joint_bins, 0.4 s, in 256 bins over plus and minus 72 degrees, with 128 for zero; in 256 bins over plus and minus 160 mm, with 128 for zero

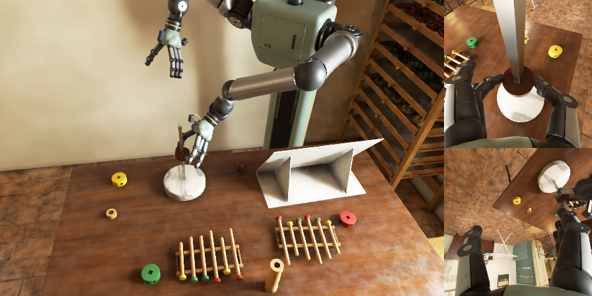R joints 148 57 -125 125 -72 6 64, 533 -294 404, 50 0 -87, 0 100 0, 126, tips 0 -75 145, 23 74 147, 0 74 147, -23 74 147. L joints 96 7 -117 93 -40 -46 -127, 674 -78 186, 79 -21 -58, -33 -94 -11, 47, tips 0 34 144, 23 -77 145, 0 -31 146, -23 -77 145. Torso joints 731. Base. Camera 1317 548 1036, -60 -42 -68, -59 81 2

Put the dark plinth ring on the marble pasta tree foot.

128 128 128 128 128 128 128 255 128 128 128 128 128 128 128 128 128 128 128 128 119 123 116 118 146 125 121 66 128 128 128 128 128 128 128 128 128 128 128 128 128 128 128 128
